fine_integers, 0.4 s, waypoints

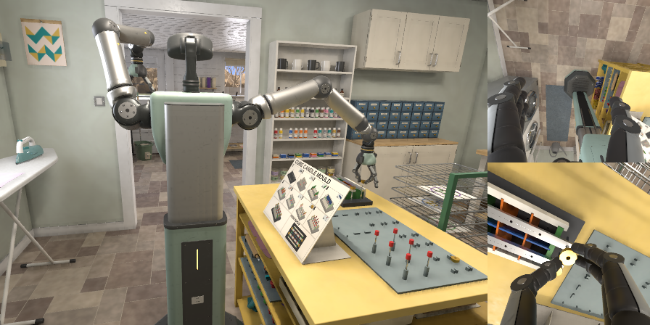R 76 -862 974, 0 0 -100, -87 -50 0, 17, tips 0 -18 145, 23 13 145, 0 16 146, -23 77 145. L 508 225 1362, 0 0 -100, 0 -100 0, 126, tips 0 76 145, 23 -74 147, 0 -74 147, -23 -74 147. Base. Camera -1130 69 1432, 93 -24 -26, -24 -97 3
7572,-86185,97443,27163,-15733,-65,1685,0,-1823,14472,2303,1292,14526,0,1632,14646,-2303,7695,14485,50803,22504,136180,-31406,13,-3,12610,0,7574,14486,2303,-7408,14653,0,-7408,14653,-2303,-7408,14653,0,0,0

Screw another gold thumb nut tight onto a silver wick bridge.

7639,-86111,96408,27158,-15741,-62,185,0,-1215,14270,2303,954,14412,0,906,14426,-2303,7706,14477,50801,22461,136180,-31402,12,10,12610,0,7574,14486,2303,-7408,14653,0,-7408,14653,-2303,-7408,14653,-8,0,0
